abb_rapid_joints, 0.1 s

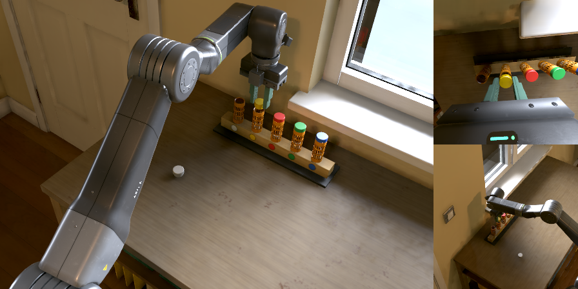R joints -10 64 31 0 85 10, 781 64 144, 0 0 -100, 1 -100 0, 28. Torso joints 455. Base. Camera -86 -402 940, 59 40 -70, 59 -81 3
MoveAbsJ [-10.3,63.9,30.9,-0.2,85.1,9.9], vmax, fine, tool0;
g_MoveTo 28.5;
Set_torso [455.0];
Set_base [0.0,0.0,0.0];

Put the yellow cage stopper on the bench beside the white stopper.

MoveAbsJ [-10.4,62.4,33.0,-0.2,84.5,10.0], vmax, fine, tool0;
g_MoveTo 23.7;
